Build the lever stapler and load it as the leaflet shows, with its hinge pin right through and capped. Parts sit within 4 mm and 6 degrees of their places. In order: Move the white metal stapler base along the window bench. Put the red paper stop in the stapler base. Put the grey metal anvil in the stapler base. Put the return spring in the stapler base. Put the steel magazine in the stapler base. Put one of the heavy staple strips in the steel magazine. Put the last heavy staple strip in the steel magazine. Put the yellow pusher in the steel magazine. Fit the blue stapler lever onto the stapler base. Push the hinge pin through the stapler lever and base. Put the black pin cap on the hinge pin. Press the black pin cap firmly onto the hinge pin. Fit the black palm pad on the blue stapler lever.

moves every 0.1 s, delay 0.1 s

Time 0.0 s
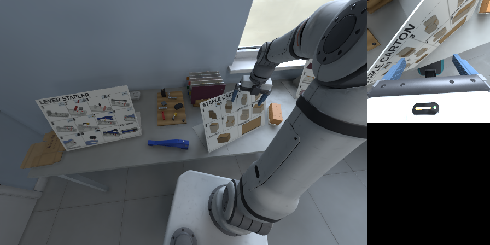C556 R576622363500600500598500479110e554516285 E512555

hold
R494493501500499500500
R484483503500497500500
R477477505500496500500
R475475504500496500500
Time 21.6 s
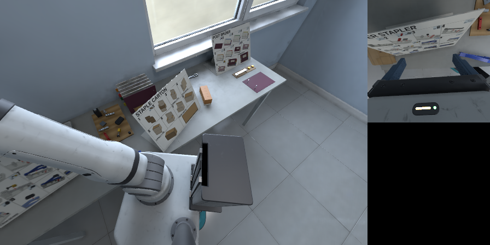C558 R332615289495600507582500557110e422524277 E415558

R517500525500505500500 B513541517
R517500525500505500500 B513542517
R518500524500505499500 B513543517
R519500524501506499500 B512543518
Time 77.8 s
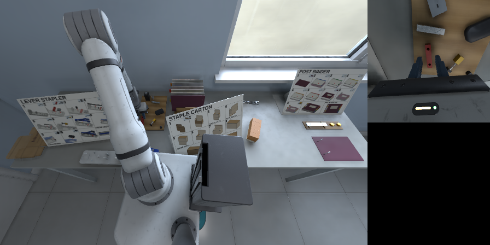C558 R433691376500600500599500515027e445546344 E415558

R500511499
R500507499
R501503499
R501501500500500499503
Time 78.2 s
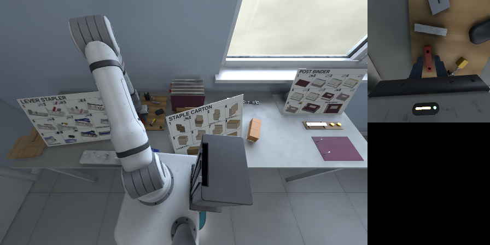C558 R434695376500600500599500515027e444548346 E415558

hold
R500500500500500500500
R500500500500500500496
hold
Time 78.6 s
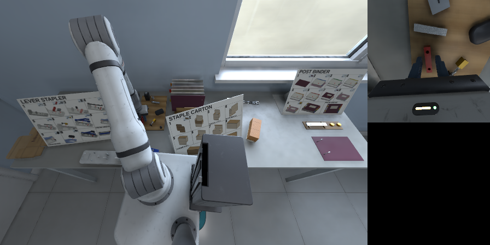C558 R434695376501600500599499515030e444549346 E415558

hold
hold
hold
R500499499500500500494
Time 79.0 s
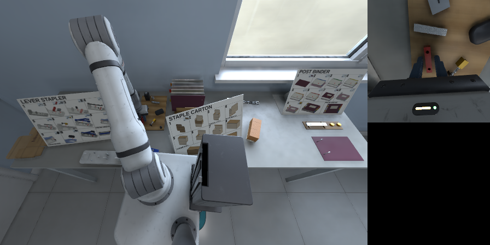C558 R434695376501600500599499515026e444549346 E415558

hold
R500500500500500500494
hold
R500500500500500500495
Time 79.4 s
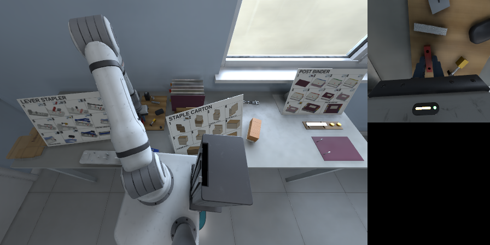C558 R434695376501600500599499515014e444549346 E415558

hold
R500500500500500500495
hold
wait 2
R500493500
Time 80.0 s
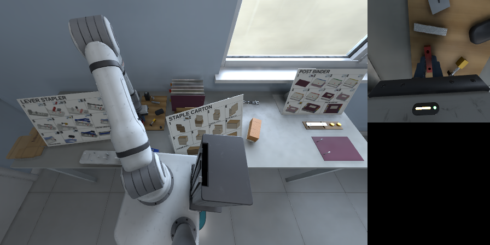C558 R434695376501600500599499515013e444549346 E415558

R499485499
R495477492
R490473484
R484471476
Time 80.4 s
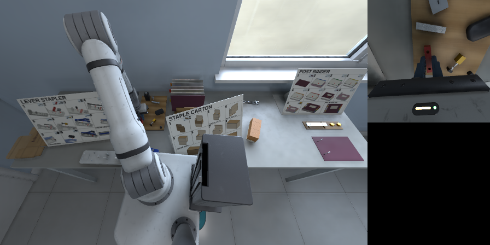C558 R432688374501600500599499515013e444541339 E415558

R480472468
R478479462500501501500
R478486459499502501500
R476492459499503500500
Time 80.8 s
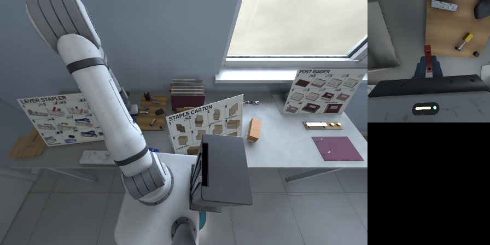C558 R422677357501600501599499513013e440532326 E415558

R474495460499504500500
R473497459499504501500
R473498460499503501500
R473498462500503500500
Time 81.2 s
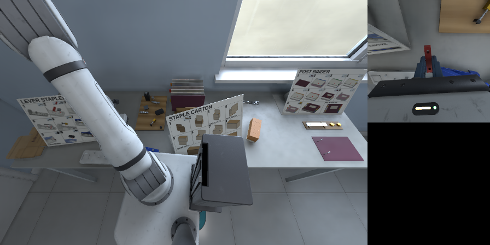C558 R412675342501600500600499508013e433529316 E415558

R472500464500503500500
R468502468499503501500
R464504471499503501500
R460506475500503500500
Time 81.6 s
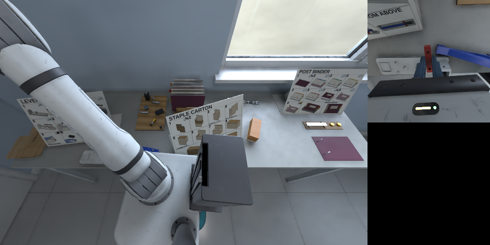C558 R399676327501600500600499504013e424530307 E415558

R458507476500503500500
R459507478499503500500
R463508481499503500500
R471512486
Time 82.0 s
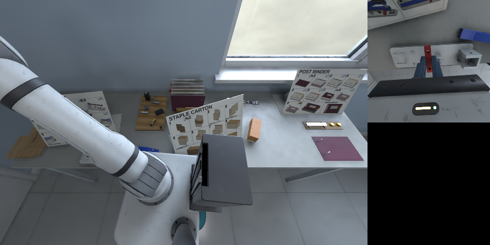C558 R382678317502600500600498500013e413535301 E415558

R480516490500501501500
R488518495
R492518498
R495514500500500500500
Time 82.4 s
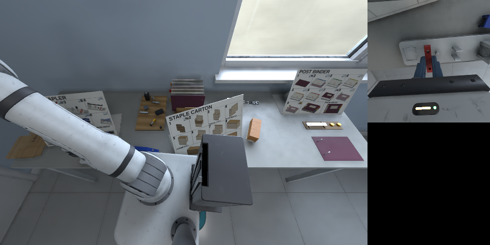C558 R374687313501600500600499498013e405541300 E415558

R497509500
R499504500
hold
hold
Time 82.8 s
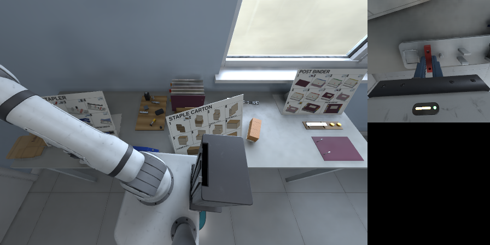C558 R373689314501600500600499498013e403543301 E415558

R500500499
R500501499
R500502499
R500503500
R500504500
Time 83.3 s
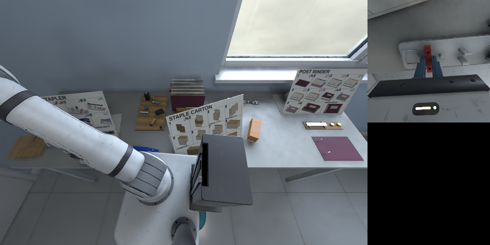C558 R373690313501600500600499498013e403544301 E415558

R500504500
R500504500
R500505500
R500504500
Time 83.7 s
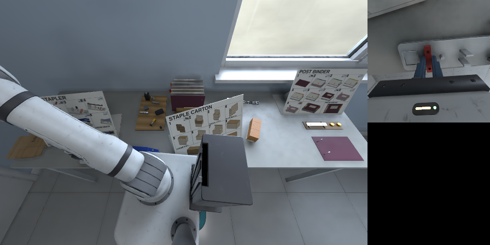C558 R373692313501600500600499498013e401546301 E415558

hold
hold
R501500500
hold
hold
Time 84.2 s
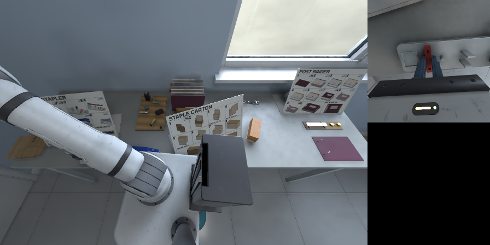C558 R373693313501600500600499498013e401546302 E415558

R500501500
R500502500
hold
R500503500
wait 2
R500503500500500500509
R500502500500500500514
R500501500500500500511
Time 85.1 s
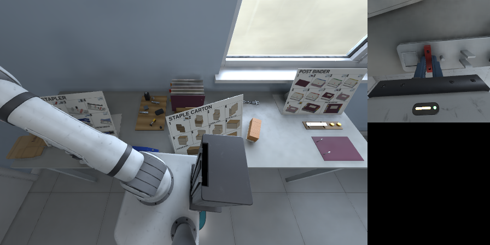C558 R373693313501600500600499498019e401546302 E415558

hold
hold
R500499500
hold
hold
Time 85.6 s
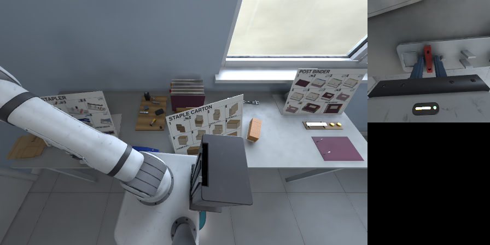C558 R373693313501600500600499498024e401546302 E415558

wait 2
R500492500500500500503
R501483500500500500509
R505473501
R508469503500500500506
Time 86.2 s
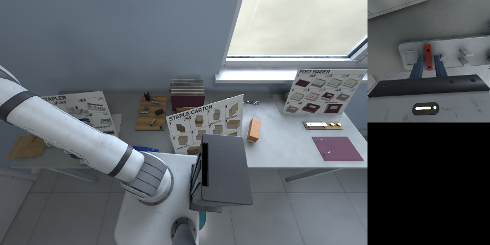C558 R373688313501600500600499498033e405541300 E415558

R508472503
R508479502
R504489501
hold
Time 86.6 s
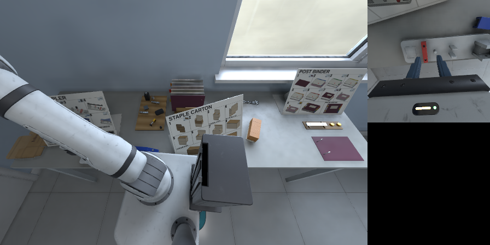C558 R376677315501600500600499498036e413534299 E415558

R500500500
hold
R501500501
R506499504
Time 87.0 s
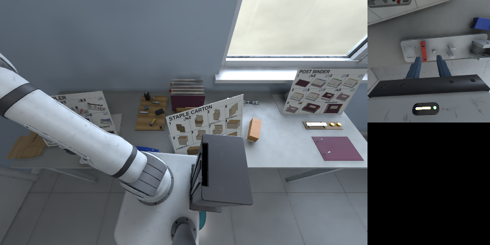C558 R377677315501600500600499498036e413534299 E415558

R513498509500499500505
R524497516500498500500
R534496523500496500503
R541495528500496500500
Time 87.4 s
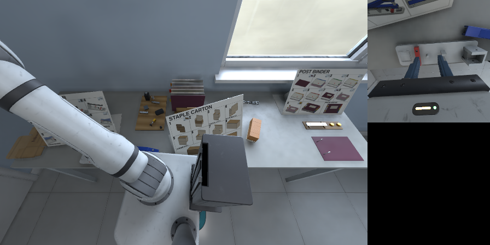C558 R386676321501600500600499501041e418532303 E415558

R543495530500496500500
R543497529500496500500
R540499530500496500503
R536500534500495500500
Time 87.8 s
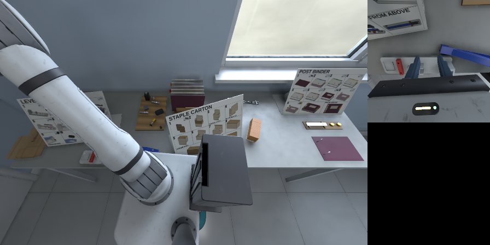C558 R406674336500600499600500508040e429529311 E415558

R531501539501494500504
R527501543501493499500
R524500544500492499500
R522502545500492500500
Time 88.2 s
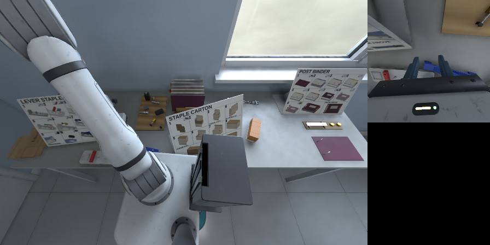C558 R417675351500600499598500518044e438530321 E415558

R521504545501492500500
R521503545501492499504
R520502545500492499500
R520502545500493500500
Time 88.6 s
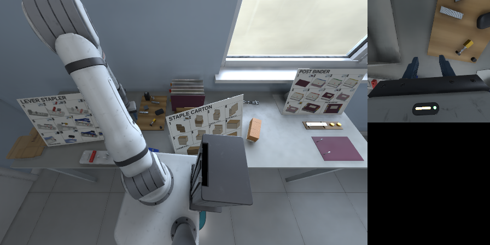C558 R426676371500600499596500529048e444535332 E415558

R518504545501493500500
R514510544501493500500
R511516544501494499500
R508521543501495499503
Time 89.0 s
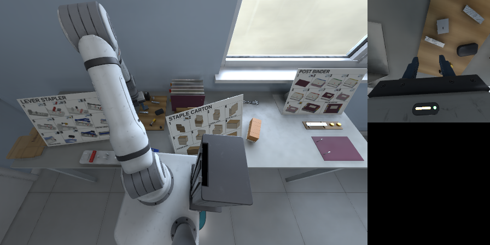C558 R432680390500600500592500539048e448543342 E415558

R507522540500496500500
R505517531500497500500
R503511520501498500495
R501505509
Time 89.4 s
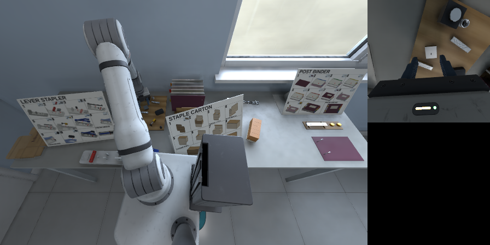C558 R435688404500600500590500544051e449553351 E415558

hold
R500499500500500500505
hold
hold
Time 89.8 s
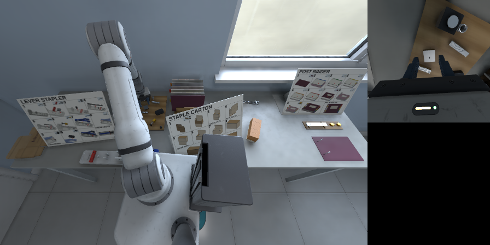C558 R435688404500600500590500544046e449553352 E415558

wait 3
R501503499
R502507499500500500497
R502511499500500500507
R502513499
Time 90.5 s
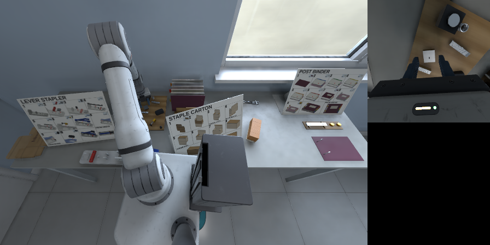C558 R435690404500600500590500544042e449555353 E415558

R501511500
R501508500
R501507500
R501505500
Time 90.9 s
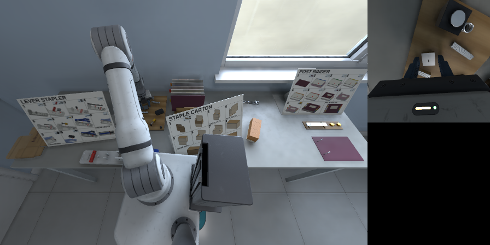C558 R436695404500600500590500544043e449558355 E415558

R501502501
hold
R500500500
hold
R500500500500500500496
R500500500
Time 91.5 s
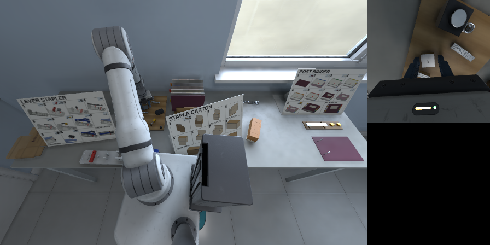C558 R436695404500600500590500544040e449558355 E415558

R499500500500500500493
R498500500
R498501501
hold
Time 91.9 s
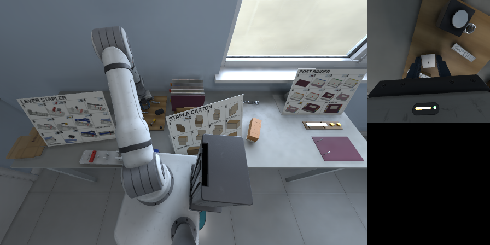C558 R435696404500600500590500544036e449559355 E415558

R500500500
hold
hold
R500500500500500500494
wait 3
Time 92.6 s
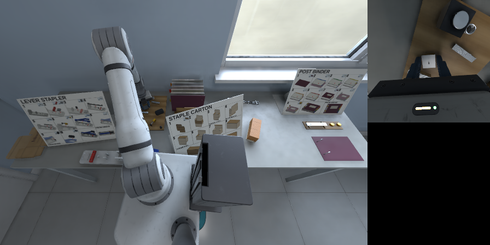C558 R435696404500600500590500544031e449559355 E415558

R500500500500500500494
hold
R500500500500500500494
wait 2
R500493500
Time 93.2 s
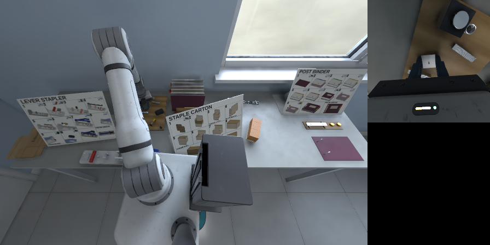C558 R435696404500600500590500544029e449559355 E415558

R499486498500501500500
R499478490
R499475481500502500500
R499477470500504500500
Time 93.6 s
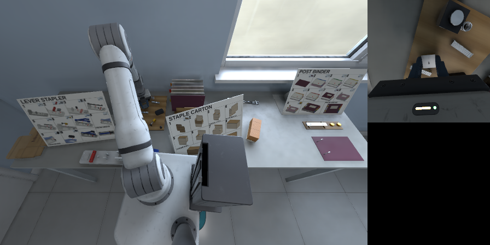C558 R435689401500600500590500543029e449551350 E415558

R499482461500504500500
R499485457500504500500
R498486456499505500500
R495486457499505500500
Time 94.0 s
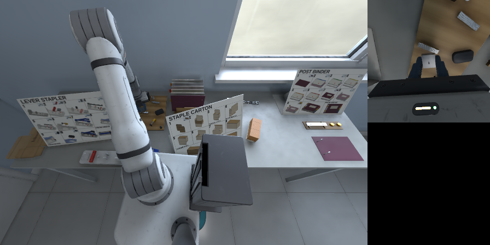C558 R434681385500600501593499537029e448540340 E415558

R491487458499505500500
R484490458500506500500
R479493459500506500500
R477495460499506500500
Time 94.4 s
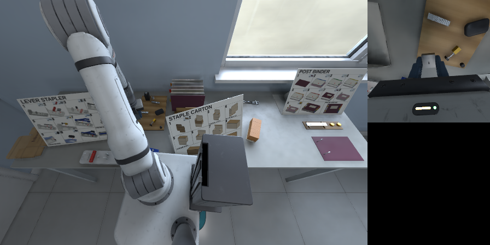C558 R429676366501600501596499529029e444533329 E415558

R476496460499506500500
R476496460499506500500
R476497460500506501500
R476498461500507501500
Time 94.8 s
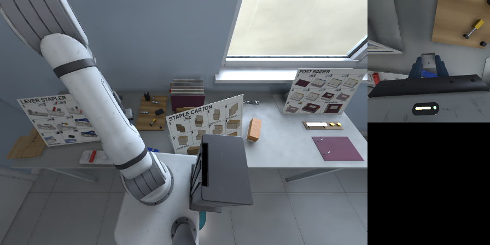C558 R419675349501600500598499520029e437529319 E415558

R475498461499506500500
R472498463499506500500
R469499466500506500500
R465501472500505501500
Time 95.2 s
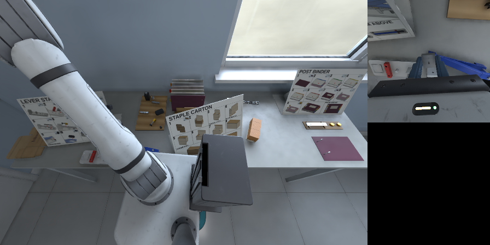C558 R408674333501600500599499510029e429528310 E415558

R460503478499504501500
R456506482499504500500
R454507484500504500500
R456506484500504501500
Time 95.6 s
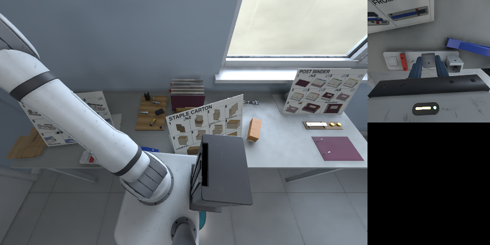C558 R390676323501600500600499504029e418532304 E415558

R459505484499503501500
R461507485499503501500
R463510487500503500500
R469515490500502500500
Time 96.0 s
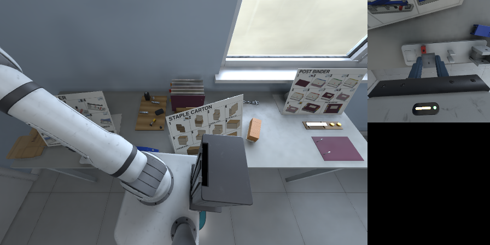C558 R373679316501600500600499499029e409538300 E415558

R476519494
R483519498
R488517500
R493512500
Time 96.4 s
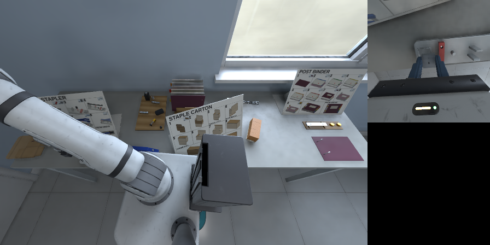C558 R363688314501600499600499497029e401546300 E415558

R497508500
R500505499
R500503499
hold
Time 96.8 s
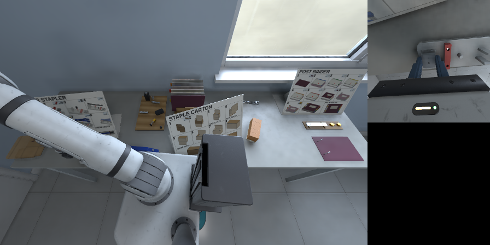C558 R362690314501600500600499497029e399548300 E415558

R500500500
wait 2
R500500500
R500501500
R500501500
R500501500
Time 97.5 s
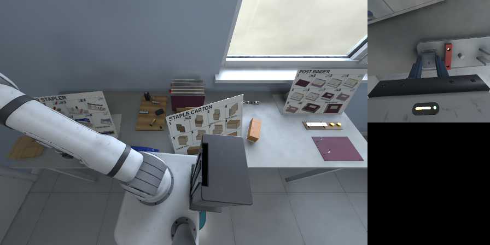C558 R362691314501600500600499498029e398548300 E415558

R501501500
R502501500
hold
hold
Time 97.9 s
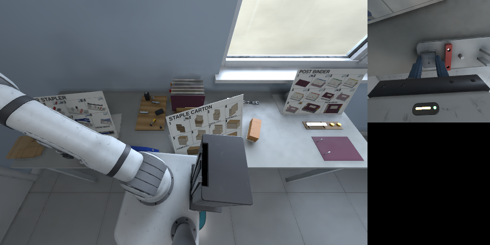C558 R362692314501600500600499498029e398549300 E415558

hold
R500500500
R500501500
hold
R500501500
R500502500
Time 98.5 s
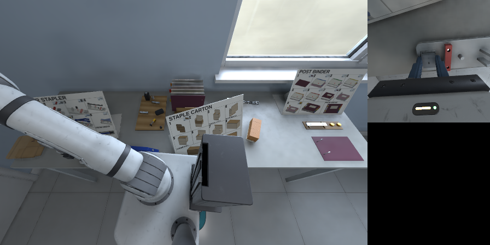C558 R362692314501600500600499498029e398549301 E415558

R500503499
hold
R500502499
R500502499500500500500
hold
